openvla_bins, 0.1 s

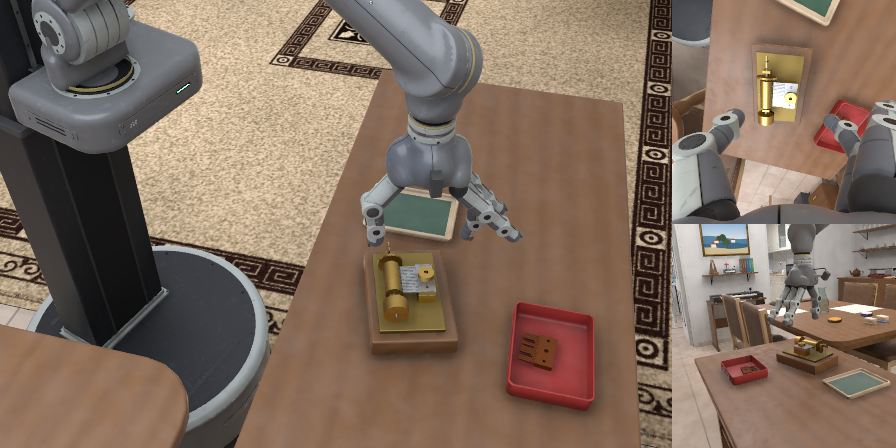R 123 9 1035, 2 72 69, 100 -6 4, 110, tips 0 -67 177, 30 119 162, 0 67 179, -30 124 157. Camera 898, 0 -72 -69

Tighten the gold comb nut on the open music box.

125 121 124 128 128 128 255 128 126 129 128 128 128 128 132 128 128 128 128
